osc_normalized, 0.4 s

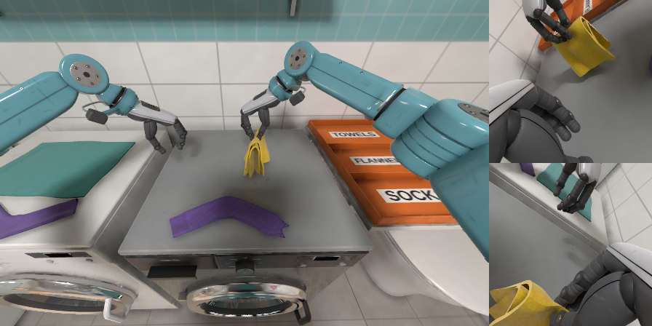R 645 -27 137, 0 0 -100, 29 96 0, 5, tips 15 30 125, 22 49 125, 5 51 126. L 600 214 125, 0 0 -100, -53 85 0, 31, tips 15 -23 124, 21 -70 125, 4 -70 126. Base. Head 0 40. Camera 208 0 396, 76 0 -65, 0 -100 0

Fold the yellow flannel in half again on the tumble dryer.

[0.028, 0.002, 0.010, 0.029, -0.014, -0.065, 1.00, 0.000, 0.000, 0.000, 0.000, 0.000, 0.000, 0.000, 0.000, 0.000, 0.000, 0.000, 0.000, 0.000, 0.000, 0.000, 0.34, 0.000, 0.000, 0.000, 0.000, 0.000, 0.000, 0.000, 0.000, 0.000, 0.000, 0.000, 0.000, 0.000, 0.000]
